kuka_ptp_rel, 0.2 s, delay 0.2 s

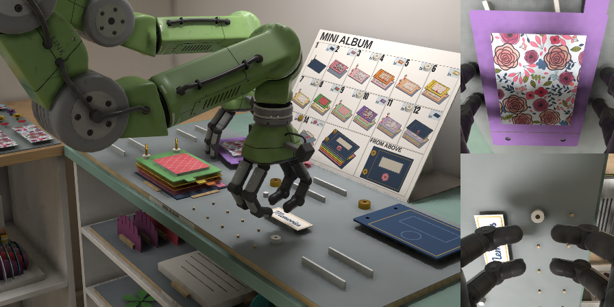R joints 1 -30 47 87 133 130 -47, 384 -203 857, 0 0 -100, -100 1 0, 24, tips 18 -20 131, 18 20 130, -18 19 130, -18 -19 131. L joints -5 20 30 38 33 -106 22, 593 155 829, 0 0 -100, -96 28 0, 122, tips 18 69 147, 18 -69 146, -18 -69 147, -18 69 147. Torso joints 784. Base. Camera -225 -936 1277, 55 77 -32, 81 -58 1

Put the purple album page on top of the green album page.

L: GRIP(114.8)
L: SET_thumb({thumb_x 0.0, thumb_y -5.6, thumb_z 0.0})
L: SET_index({index_x 0.0, index_y 6.1, index_z 0.1})
L: SET_middle({middle_x 0.0, middle_y 5.0, middle_z 0.4})
L: SET_ring({ring_x 0.0, ring_y -6.0, ring_z 0.1})
